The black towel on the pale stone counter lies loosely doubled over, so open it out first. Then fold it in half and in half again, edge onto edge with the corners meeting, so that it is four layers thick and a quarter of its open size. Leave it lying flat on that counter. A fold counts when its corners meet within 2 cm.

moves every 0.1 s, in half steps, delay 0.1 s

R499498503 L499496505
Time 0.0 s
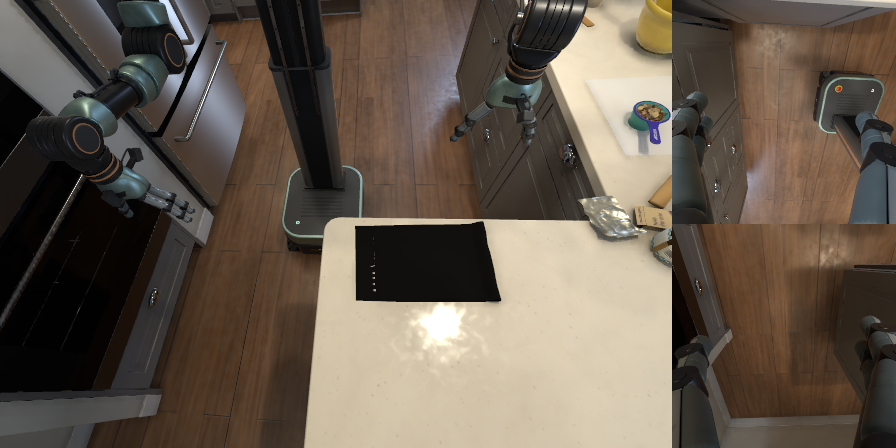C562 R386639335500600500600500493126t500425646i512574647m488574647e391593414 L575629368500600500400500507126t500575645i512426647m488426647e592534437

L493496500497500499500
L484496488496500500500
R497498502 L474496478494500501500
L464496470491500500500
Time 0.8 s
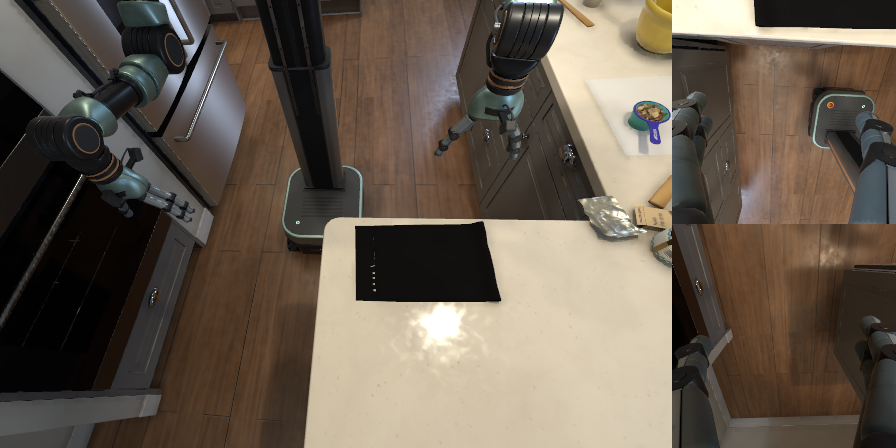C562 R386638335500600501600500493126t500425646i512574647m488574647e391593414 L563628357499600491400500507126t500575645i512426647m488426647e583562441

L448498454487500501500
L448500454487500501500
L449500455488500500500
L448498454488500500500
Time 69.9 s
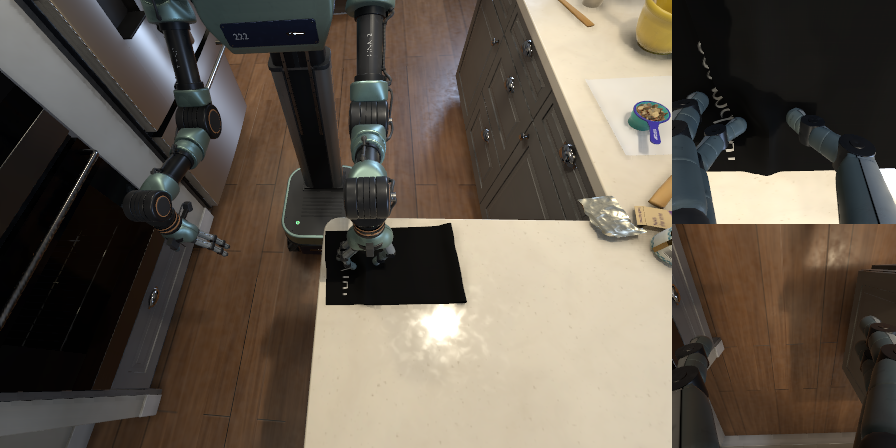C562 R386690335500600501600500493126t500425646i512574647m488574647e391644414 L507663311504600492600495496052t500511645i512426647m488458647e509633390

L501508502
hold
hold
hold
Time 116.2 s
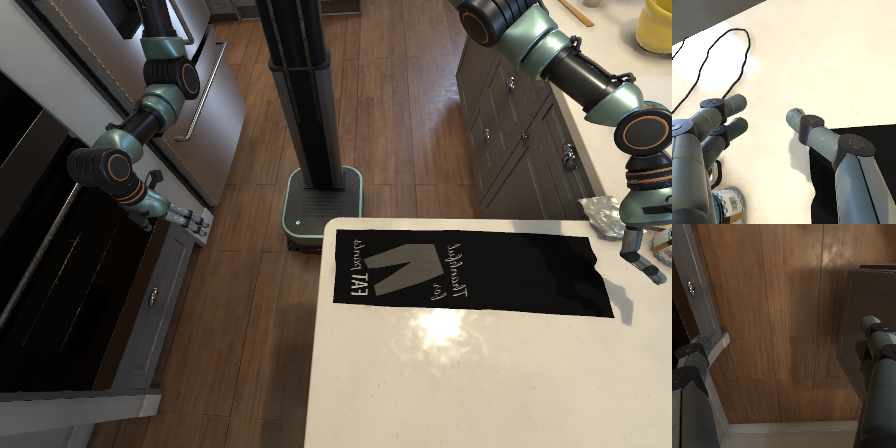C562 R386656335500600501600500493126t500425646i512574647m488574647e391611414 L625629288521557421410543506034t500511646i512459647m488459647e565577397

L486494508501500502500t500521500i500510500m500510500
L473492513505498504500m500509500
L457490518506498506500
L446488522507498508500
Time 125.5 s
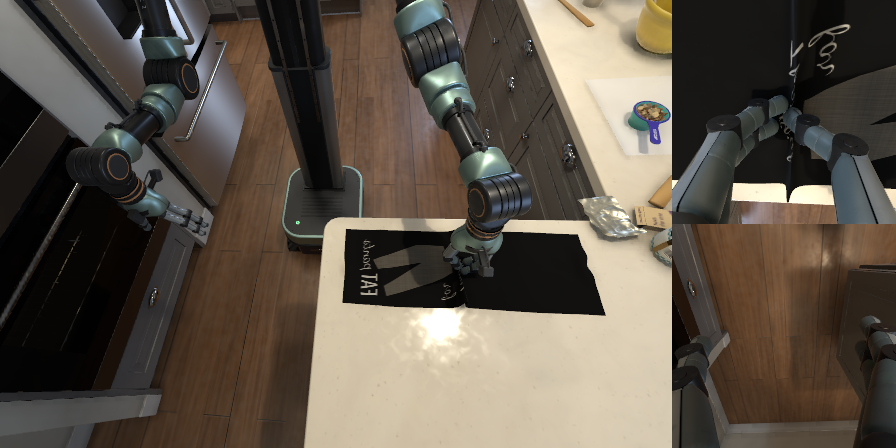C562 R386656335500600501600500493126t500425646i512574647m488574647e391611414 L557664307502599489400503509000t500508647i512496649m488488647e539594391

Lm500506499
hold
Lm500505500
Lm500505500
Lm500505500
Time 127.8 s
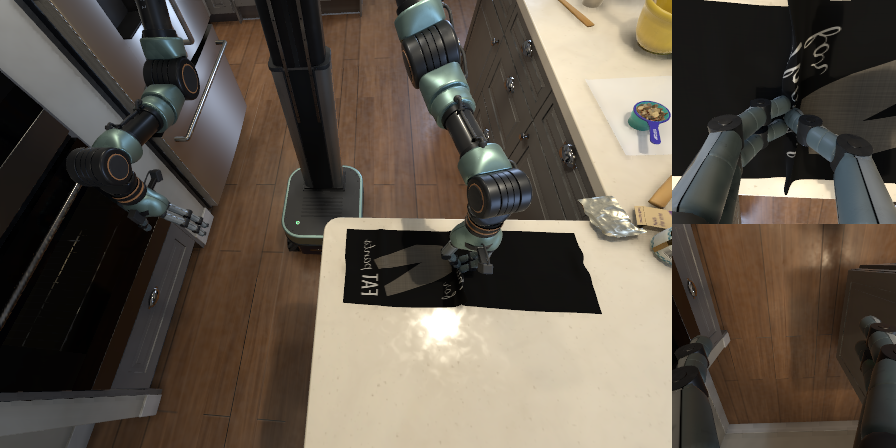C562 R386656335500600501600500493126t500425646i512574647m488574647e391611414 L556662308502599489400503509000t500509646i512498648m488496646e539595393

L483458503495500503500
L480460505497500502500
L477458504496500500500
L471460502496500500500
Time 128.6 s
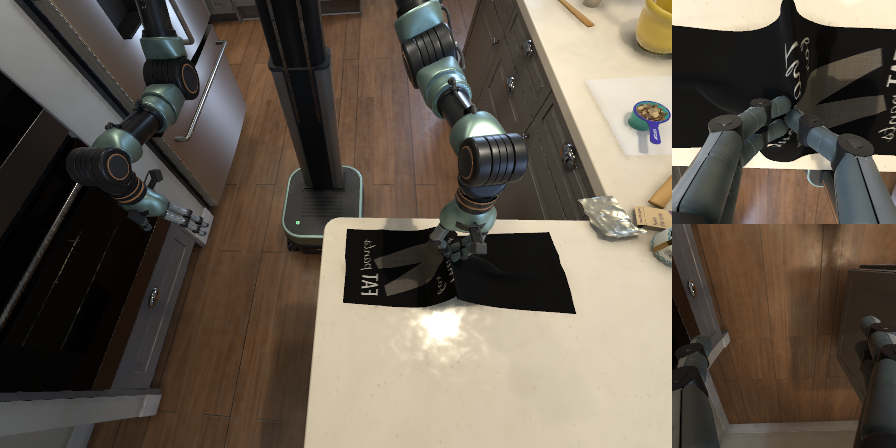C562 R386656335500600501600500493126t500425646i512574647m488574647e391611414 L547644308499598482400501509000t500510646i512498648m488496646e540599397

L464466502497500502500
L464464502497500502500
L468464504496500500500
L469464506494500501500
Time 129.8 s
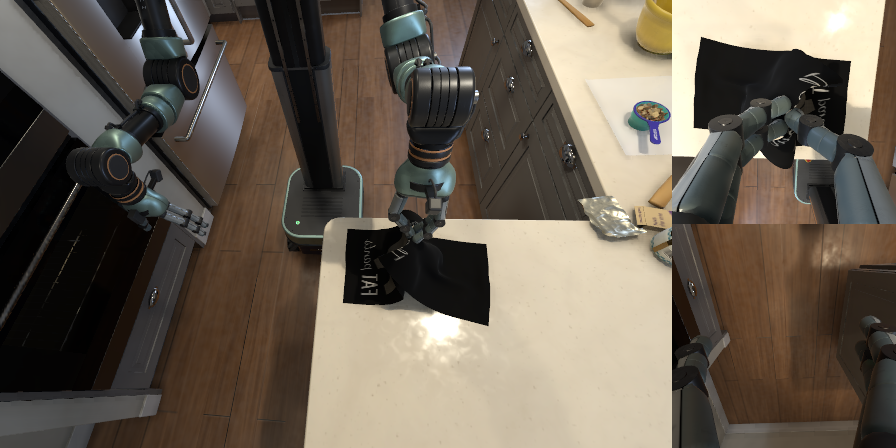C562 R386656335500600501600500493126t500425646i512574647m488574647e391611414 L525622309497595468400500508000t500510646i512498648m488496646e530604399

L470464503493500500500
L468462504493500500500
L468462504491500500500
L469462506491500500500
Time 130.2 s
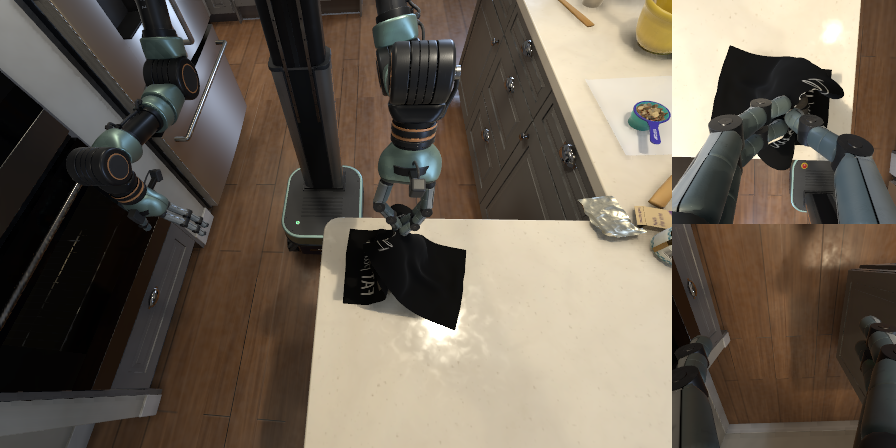C562 R386656335500600501600500493126t500425646i512574647m488574647e391611414 L518614309497592462400500508000t500510646i512498648m488496646e525604398

L470462508491500500500
L471462505491500500500
L473464501491500500500
L473462501491502500500
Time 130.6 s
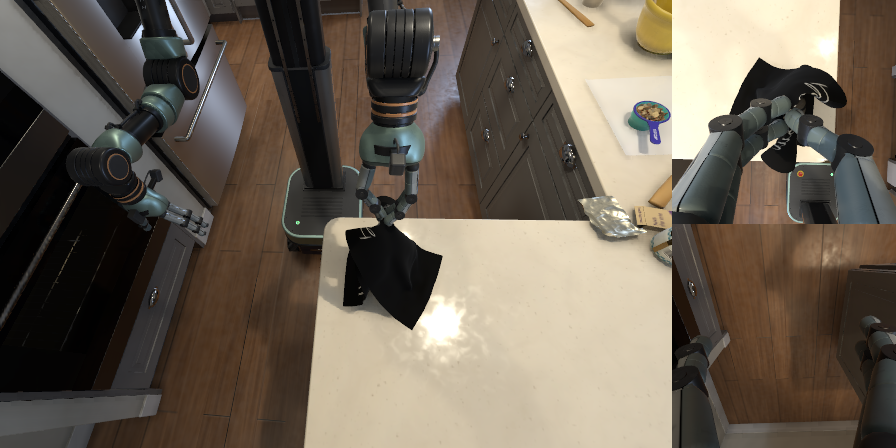C562 R386656335500600501600500493126t500425646i512574647m488574647e391611414 L512606310497590456400501508000t500510646i512498648m488496646e519605397

L473462501491500500500
L474464503489500501500
L477466504491500500500
L483472503493500500500
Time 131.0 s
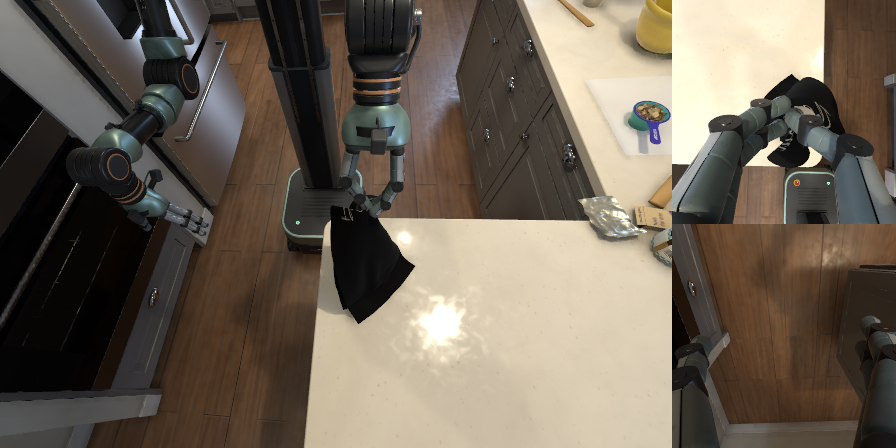C562 R386656335500600501600500493126t500425646i512574647m488574647e391611414 L506598310496586449400500509000t500510646i512498648m488496646e512604396

L488478502496500500500
L495486503
L498494504498500501500
L499498503
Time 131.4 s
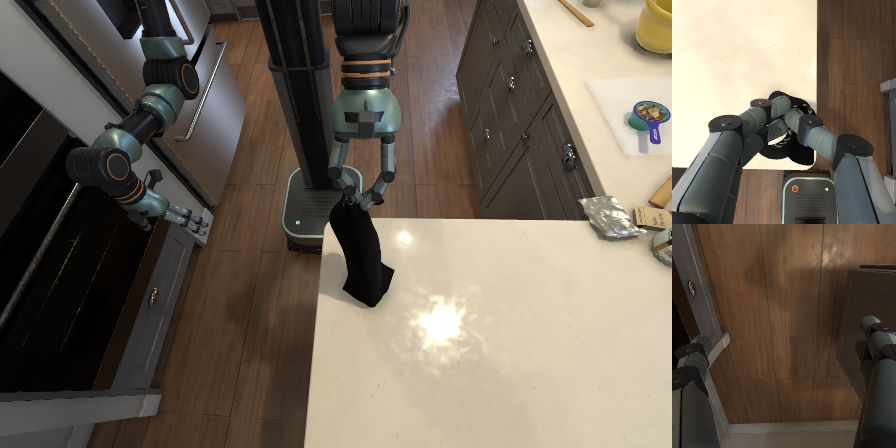C562 R386656335500600501600500493126t500425646i512574647m488574647e391611414 L503594310496584446400501508000t500510646i512498648m488496646e509603395

hold
hold
hold
L501498502
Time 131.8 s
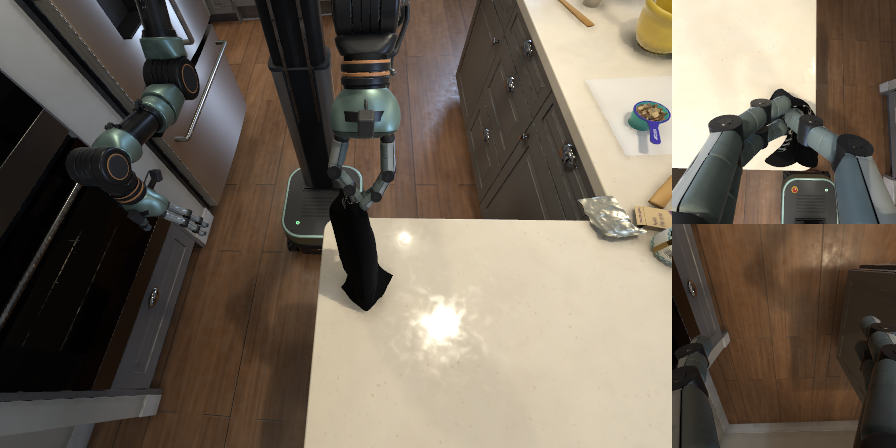C562 R386656335500600501600500493126t500425646i512574647m488574647e391611414 L503594310496584446400500508000t500510646i512498648m488496646e509603395

hold
L502498503
L502498503
hold
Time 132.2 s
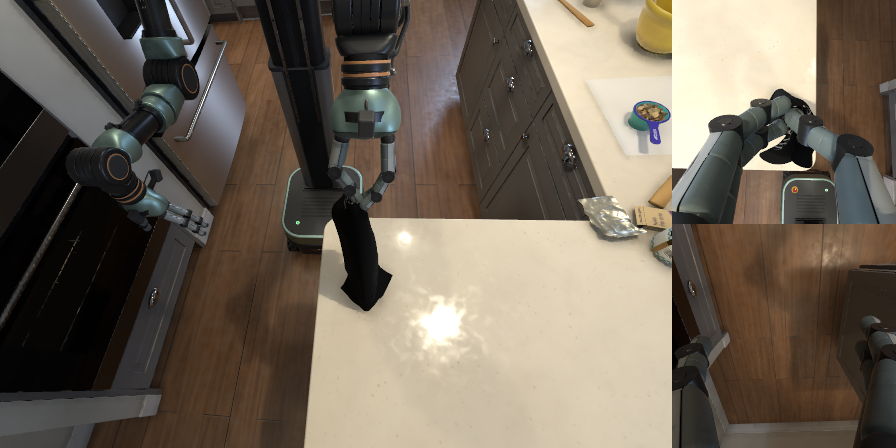C562 R386656335500600501600500493126t500425646i512574647m488574647e391611414 L503594310496584446400500508000t500510646i512498648m488496646e509603395

hold
hold
hold
hold
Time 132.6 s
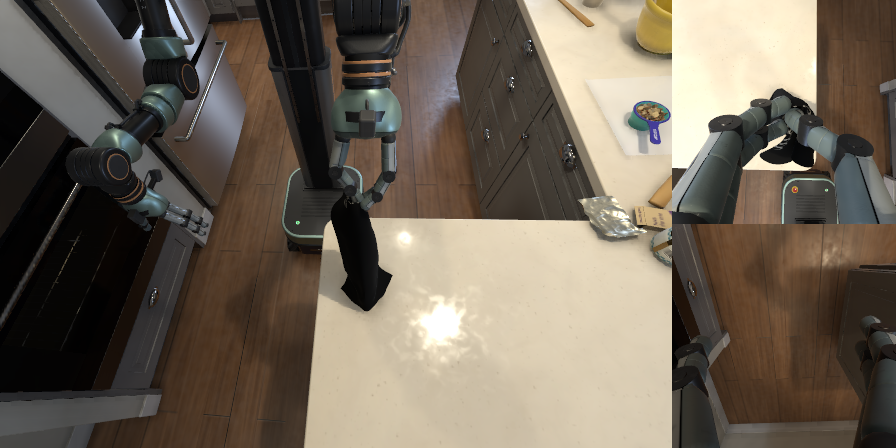C562 R386656335500600501600500493126t500425646i512574647m488574647e391611414 L503594310496584446400500508000t500510646i512498648m488496646e509603395

hold
hold
hold
hold
Lt500494498i500506497m500503499
Lt500493498i500507497m500504499
Lt500493497
Lt500493497m500504498
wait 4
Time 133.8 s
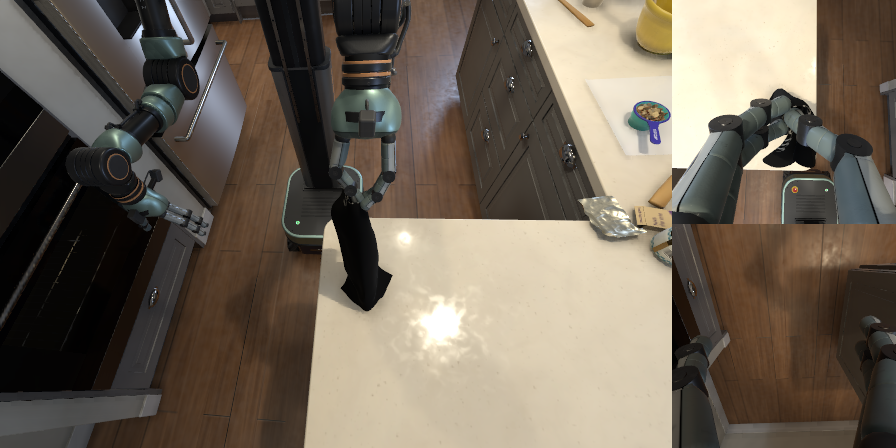C562 R386656335500600501600500493126t500425646i512574647m488574647e391611414 L503594310496584446400500508000t500509646i512498648m488497646e509603395

hold
R504496500497496499500
R509494500495492496500
R512492500494486494500
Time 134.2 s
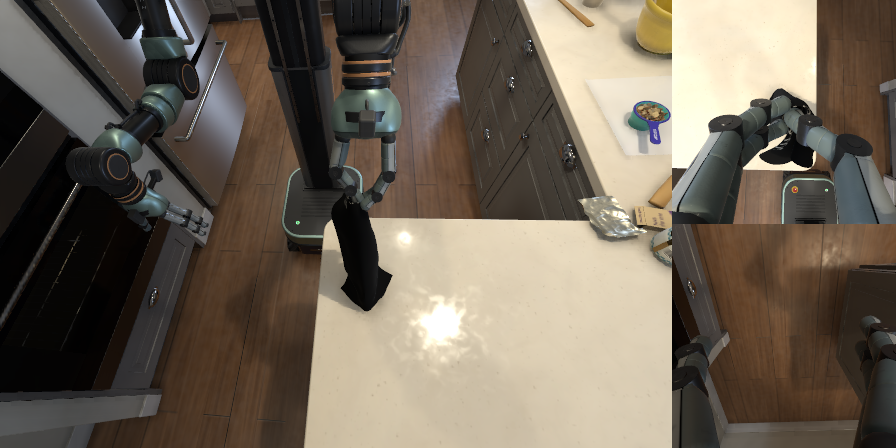C562 R386656335500600500600500495126t500425646i512574647m488574647e391611414 L503594310496584446400500508000t500509646i512498648m488497646e509603395

R513490499492482493500
R515490498491480492500
R516488496491480492500
R516488496490478490500
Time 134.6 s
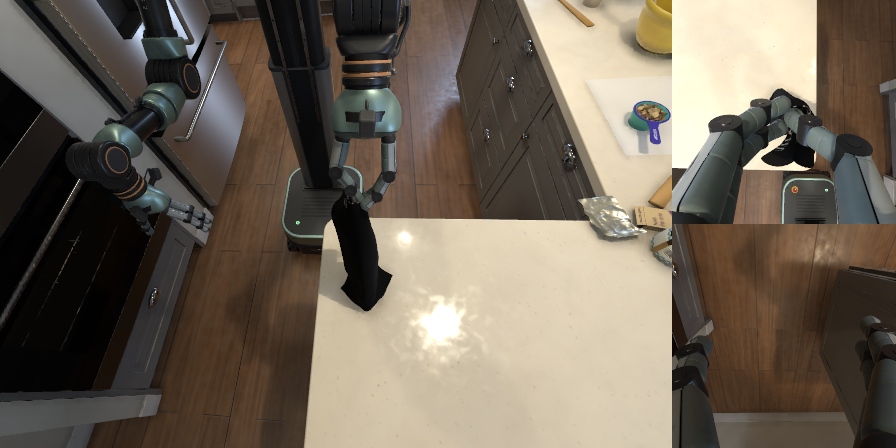C562 R389654334506600494600495507126t500425646i512574647m488574647e391612416 L503594310496584446400500508000t500509646i512498648m488497646e509603395

R516488496490478490500
R516488496490478490500
R518486495490478490500
R518486495490478490500
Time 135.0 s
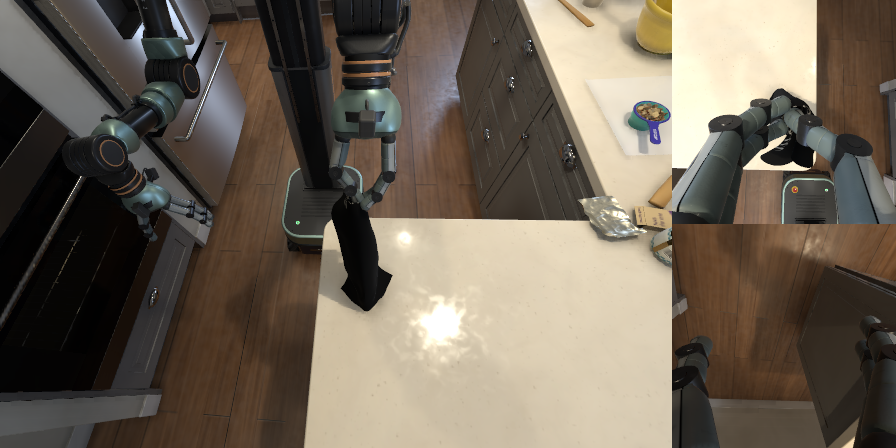C562 R393652332514598488596489524126t500425646i512574647m488574647e390612417 L503594310496584446400500508000t500509646i512498648m488497646e509603395

R517486497489480493500
R517488497489480493500
R519488496490478490500
R518486495490478490500
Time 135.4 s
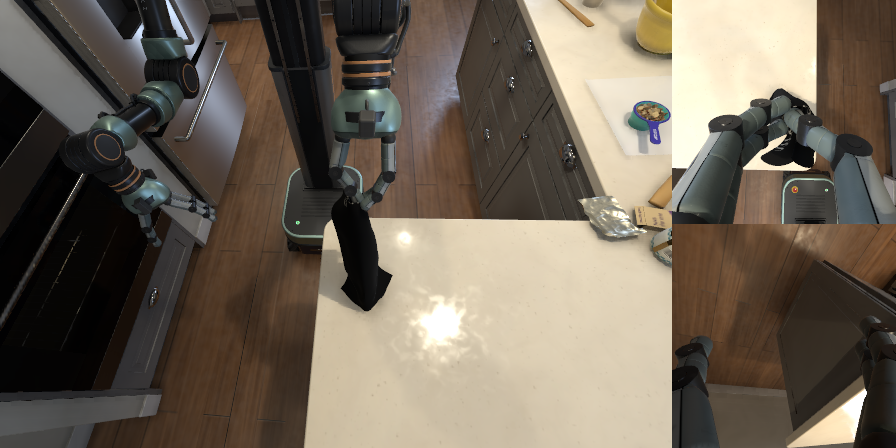C562 R397649331523596484590485541126t500425646i512574647m488574647e389613418 L503594310496584446400500508000t500509646i512498648m488497646e509603395

R518486495490478490500
R516488496490478490500
R516488496491480492500
R518488495491480492500
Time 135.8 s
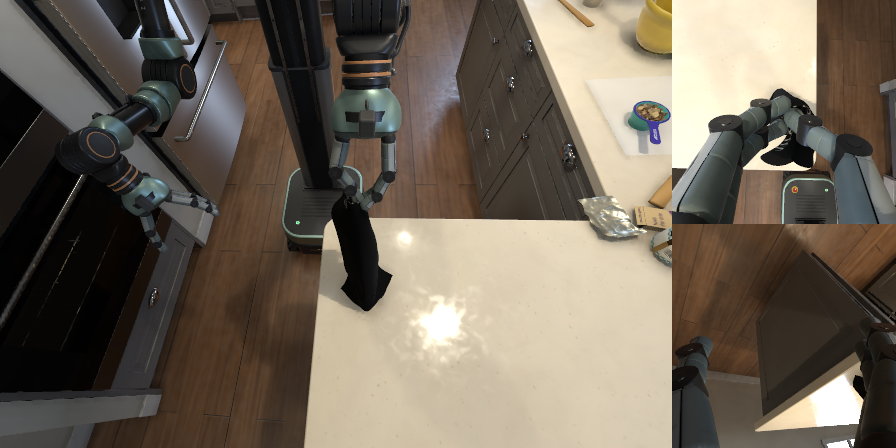C562 R401647329533592481580483557126t500425646i512574647m488574647e388612418 L503594310496584446400500508000t500509646i512498648m488497646e509603395

R518488495490478490500
R516488496490478490500
R516488496490478490500
R518488495488478491500
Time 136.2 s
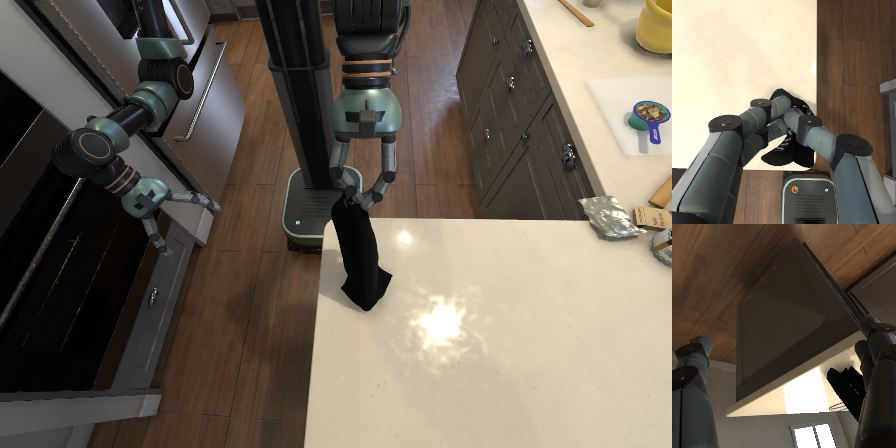C562 R405645327543588480569482570126t500425646i512574647m488574647e386612416 L503594310496584446400500508000t500509646i512498648m488497646e509603395

R518486495489480493500
R518488495491480492500
R520488495490478490500
R518488495490478490500
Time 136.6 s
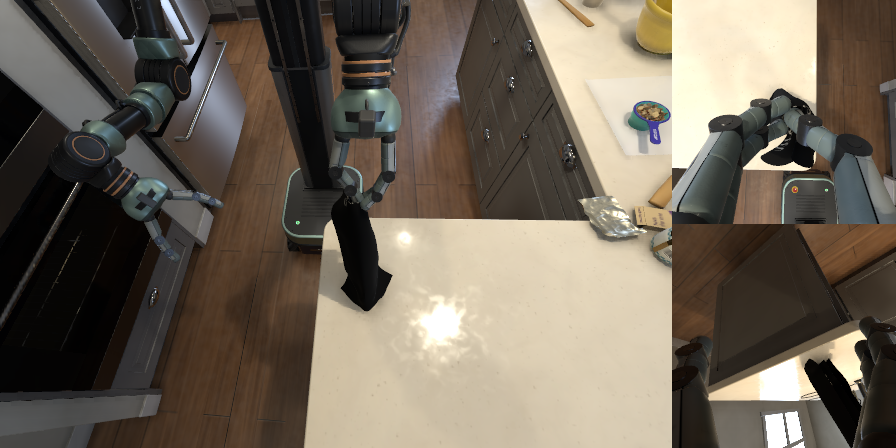C562 R409642326552584481555484582126t500425646i512574647m488574647e386611414 L503594310496584446400500508000t500509646i512498648m488497646e509603395

R518488495490478490500
R516488496491480492500
R516486496491480492500
R516486496490478490500
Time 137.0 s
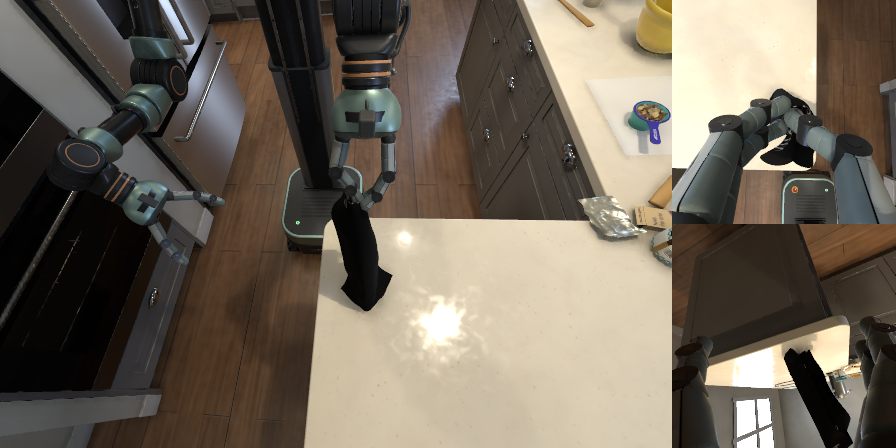C562 R414640324560578484539488591126t500425646i512574647m488574647e385609412 L503594310496584446400500508000t500509646i512498648m488497646e509603395

R519490496490478490500
R518490495489480493500
R518488495489480493500
R517488497491480492500
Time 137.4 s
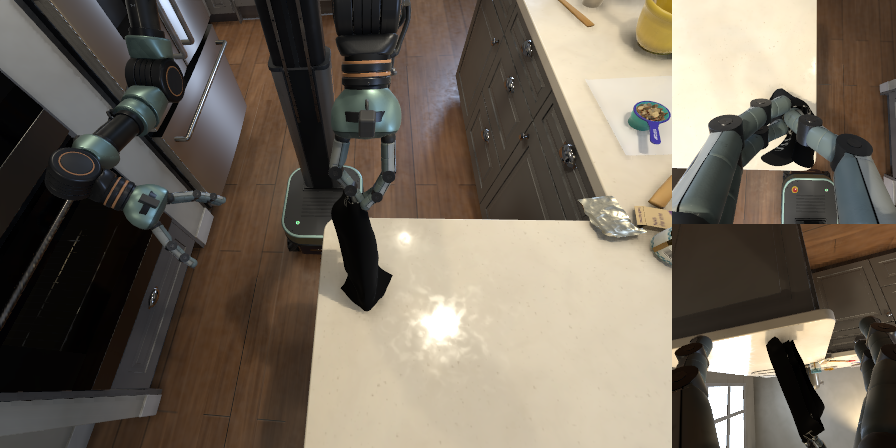C562 R418638322568573489523493597126t500425646i512574647m488574647e385606408 L503594310496584446400500508000t500509646i512498648m488497646e509603395

R517488497491480492500
R512490498493486492500
R511490499495490496500
hold
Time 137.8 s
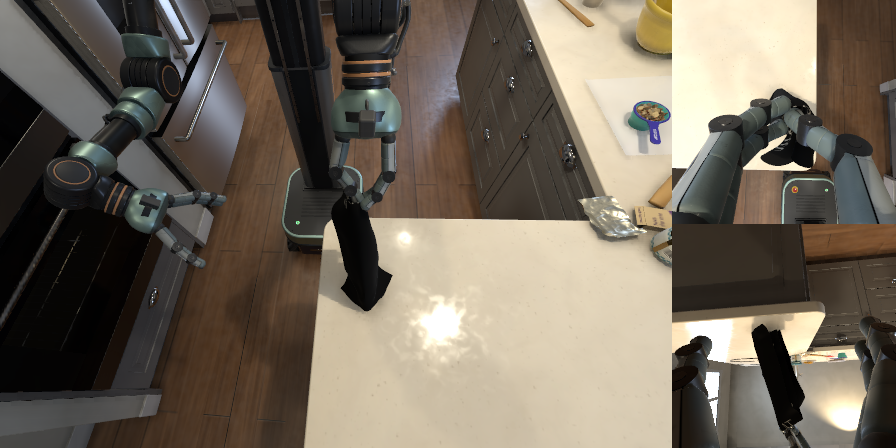C562 R421635321573568494509499600126t500425646i512574647m488574647e386604404 L503594310496584446400500508000t500509646i512498648m488497646e509603395

R501496502
hold
hold
hold
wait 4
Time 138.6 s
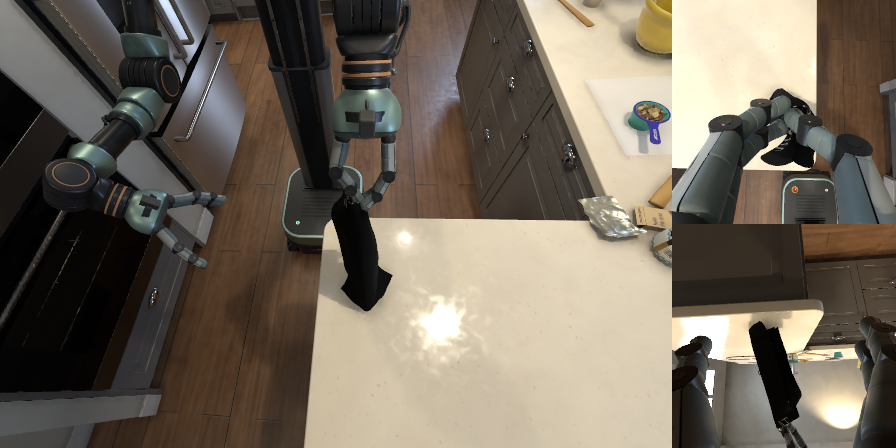C562 R422635321574568495507500600126t500425646i512574647m488574647e386603403 L503594310496584446400500508000t500509646i512498648m488497646e509603395

hold
L500498500502500499500
L499498498504500500500
L500496496507500500500
L501494495509500500500
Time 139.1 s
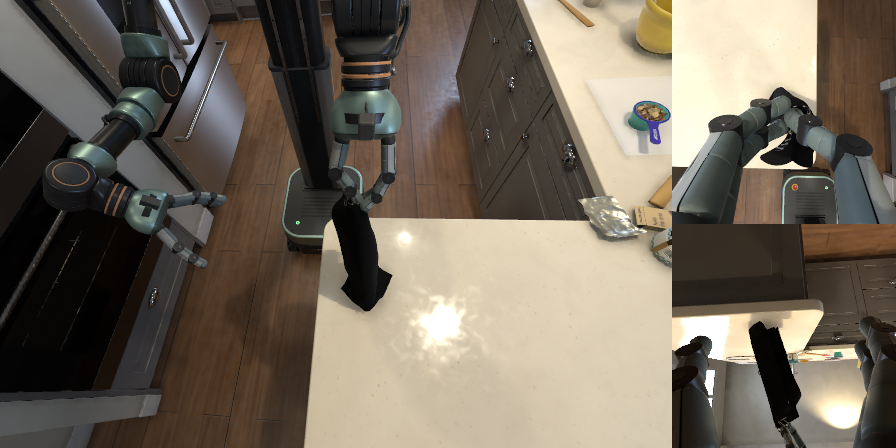C562 R422635321574568495507500600126t500425646i512574647m488574647e386603403 L503594309496585447400501508000t500509646i512498648m488497646e509603394

L501496495511500499500
L500496493511500499500
L499496494509500500500
L498498497507500500500
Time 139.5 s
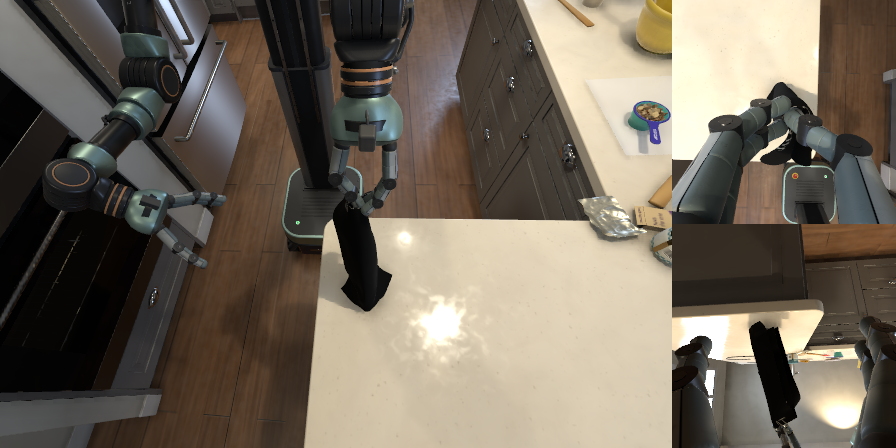C562 R422635321574568495507500600126t500425646i512574647m488574647e386603403 L503593307497589455400501508000t500509646i512498648m488497646e509599390

L498498497
L501498497502500499500
L502498499502500499500
L499498498
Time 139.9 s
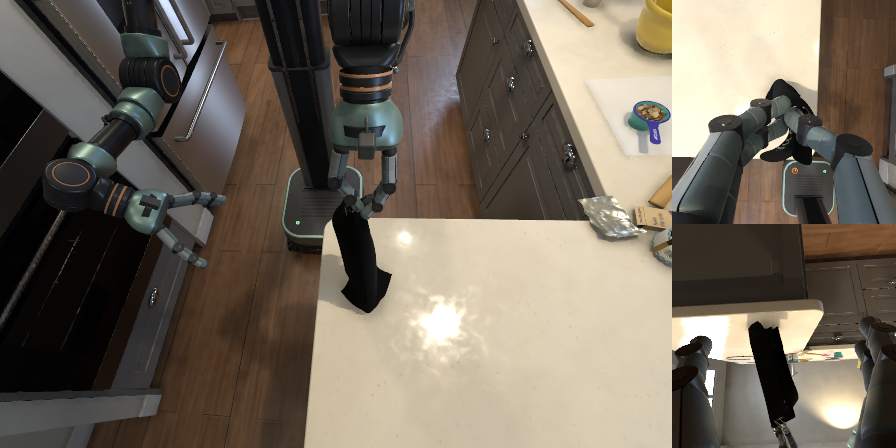C562 R422635321574568495507500600126t500425646i512574647m488574647e386603403 L503593306497591458400501508000t500509646i512498648m488497646e508597388

L499498498502500499500
L501498497
L501500497503500501500
hold
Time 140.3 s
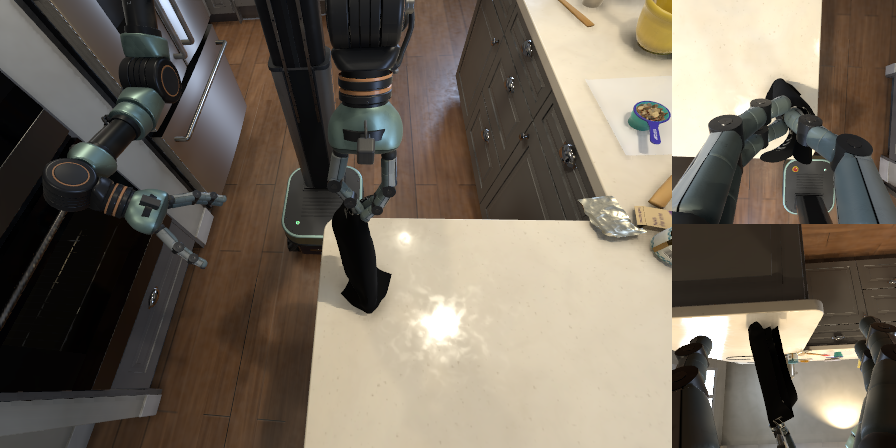C562 R422635321574568495507500600126t500425646i512574647m488574647e386603403 L503594305497591459400501509000t500509646i512498648m488497646e508596387

L500500500
L499498498502500499500
L499498498
L499498498503500501500
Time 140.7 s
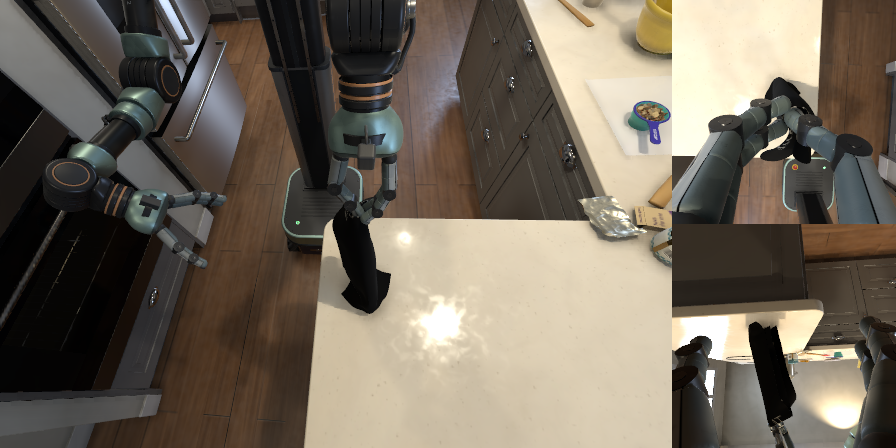C562 R422635321574568495507500600126t500425646i512574647m488574647e386603403 L503594304497592461400501509000t500509646i512498648m488497646e508595386

L501500497
L501498497502500499500
L501500497502500499500
L499500498503500501500
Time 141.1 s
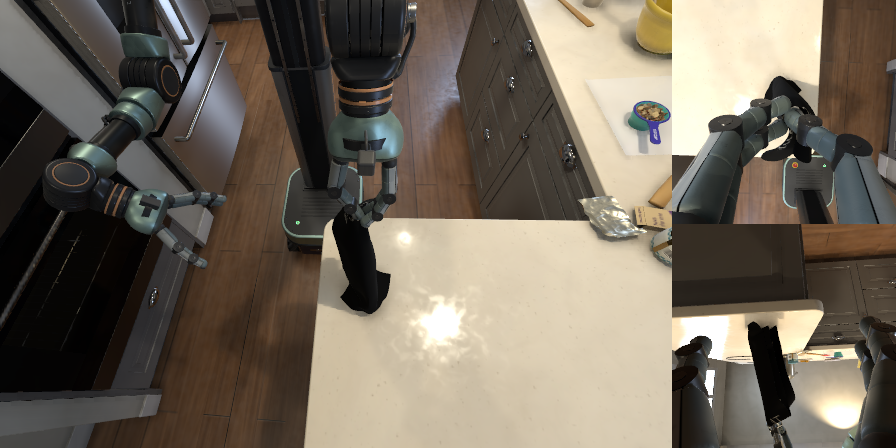C562 R422635321574568495507500600126t500425646i512574647m488574647e386603403 L503594303497593462400501509000t500509646i512498648m488497646e508593385

L500498496503500501500
L500498496504500500500
hold
hold
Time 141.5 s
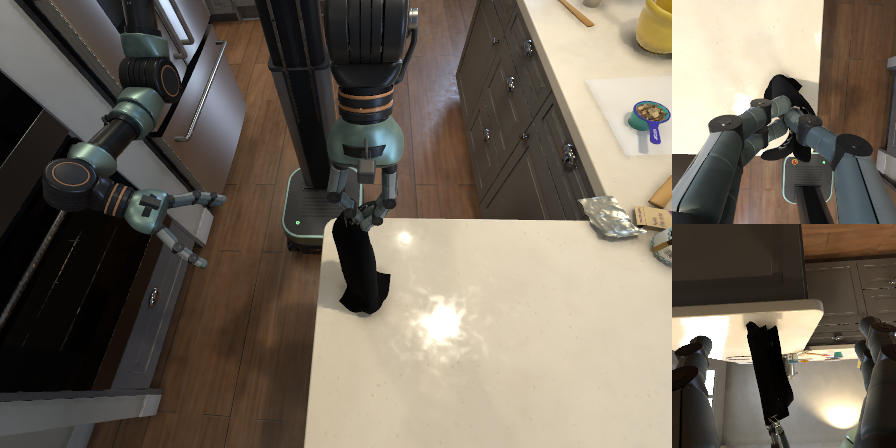C562 R422635321574568495507500600126t500425646i512574647m488574647e386603403 L503595302497594465400500509000t500509646i512498648m488497646e508592383

hold
hold
L499498503
hold
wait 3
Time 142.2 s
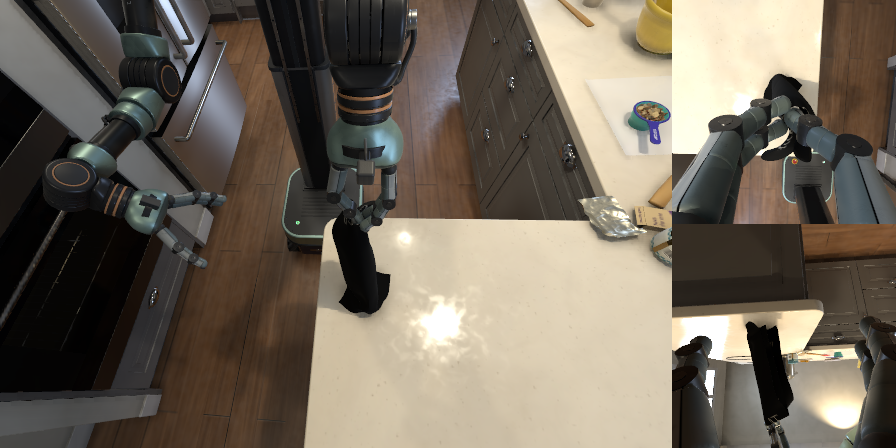C562 R422635321574568495507500600126t500425646i512574647m488574647e386603403 L503595302497594465400500509000t500509646i512498648m488497646e508591383

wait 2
L499494505497498502500
L498488508493494504500
L497482511491488505500
L495478512490486506500
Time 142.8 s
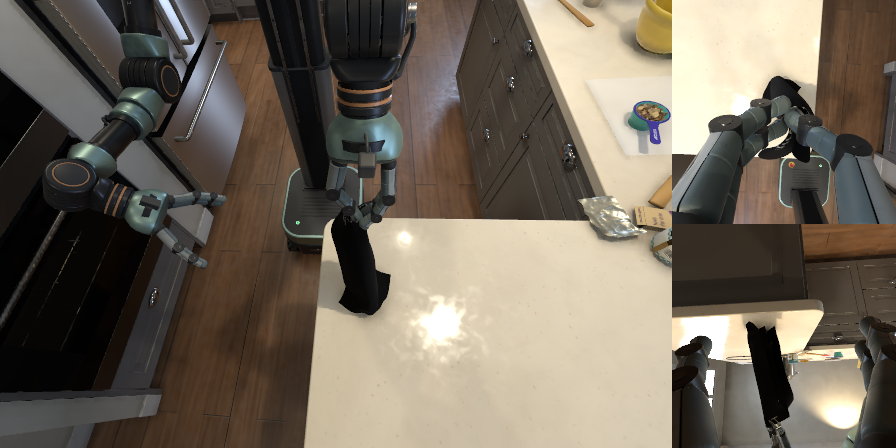C562 R422635321574568495507500600126t500425646i512574647m488574647e386603403 L502593303497592462400499505000t500509646i512498648m488497646e508592384

L494478510488484507500
L494480510488484507500
L495488507492482509500
L494494506494480510500
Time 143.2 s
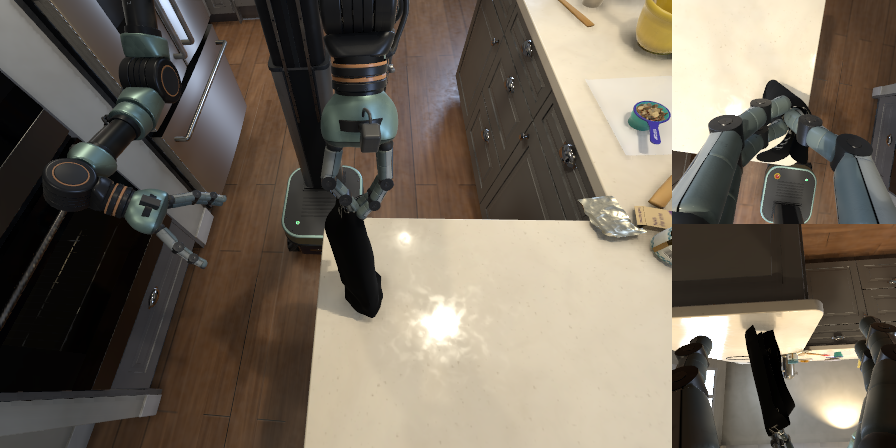C562 R422635321574568495507500600126t500425646i512574647m488574647e386603403 L501589304497589454400493493000t500509646i512498648m488497646e506595386

L494498506497480511500
L494498506498480513500
L495496507500480512500
L495496507500480512500
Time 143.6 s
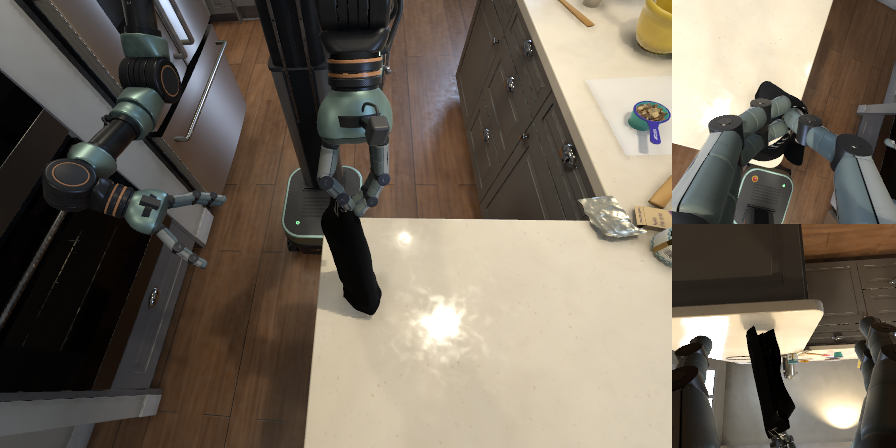C562 R422635321574568495507500600126t500425646i512574647m488574647e386603403 L500589305496587451404484478000t500509646i512498648m488497646e505596387

L496496505500480512500
L496498505500480512500
L496498505500480512500
L496498505500480512500
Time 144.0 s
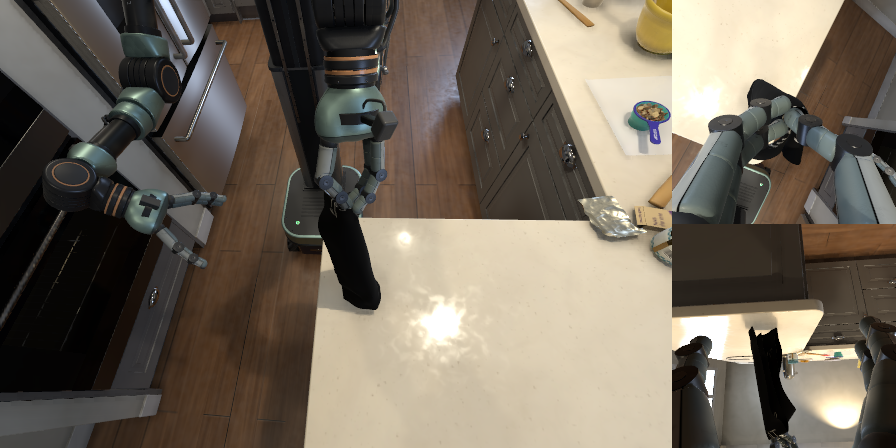C562 R422635321574568495507500600126t500425646i512574647m488574647e386603403 L499589305496587451410476464000t500509646i512498648m488497646e504596388

L496496505500480512500
L496496505500480512500
L496498505500480512500
L496498505500480512500
